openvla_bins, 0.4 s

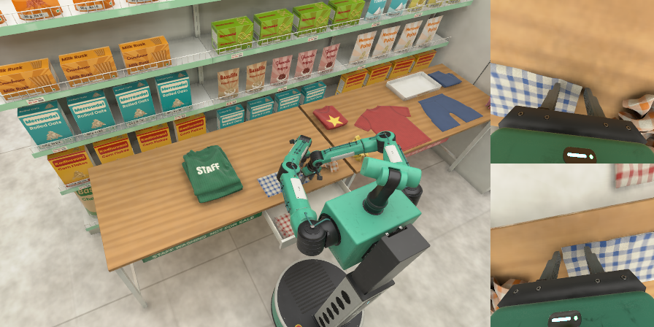R 379 98 1933, -12 61 79, -89 28 -35, 48. L 333 17 1997, -6 69 72, 90 -28 34, 48. Base. Camera 2359, 4 -63 -77

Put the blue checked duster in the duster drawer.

128 131 130 128 128 128 111 128 131 130 128 128 128 111 128 128 128
